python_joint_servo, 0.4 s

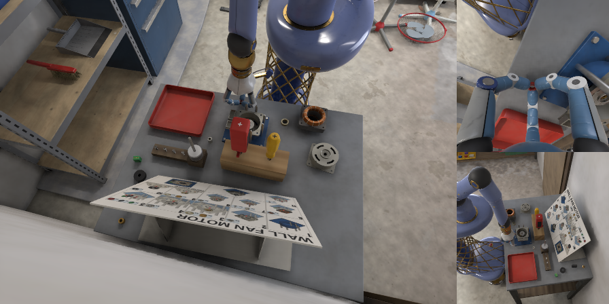R joints 33 40 1 135 -13 4 -17, 323 -165 17, 1 0 -100, 100 -3 1, 10, tips 0 -14 132, 11 6 132, -12 6 132. Torso joints 594. Base. Camera 823 -60 688, -41 -14 -90, -23 97 -5
arm.servo_j([0.584, 0.703, 0.026, 2.357, -0.231, 0.076, -0.301])
arm.gripper.move(0.010)
arm.move_thumb(0.000, -0.014, 0.132)
arm.move_index(0.011, 0.006, 0.132)
arm.move_middle(-0.012, 0.006, 0.132)
torso.move(0.594)
base.move(0.000, 0.000, 0.000)

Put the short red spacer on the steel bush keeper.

arm.servo_j([0.590, 0.686, 0.032, 2.360, -0.231, 0.092, -0.302])
arm.gripper.move(0.000)
arm.move_thumb(0.000, -0.012, 0.131)
arm.move_index(0.008, 0.004, 0.131)
arm.move_middle(-0.009, 0.005, 0.131)
